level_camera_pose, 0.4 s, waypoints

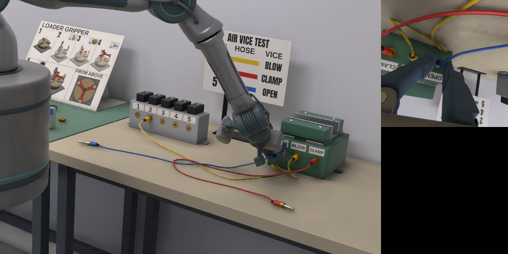R 283 556 1649, 38 59 71, -88 0 47, 20. Camera 607, 3 29 96, 100 -9 0
R571639662538559571412500547020

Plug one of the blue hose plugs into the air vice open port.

R571639662538559571412500547000
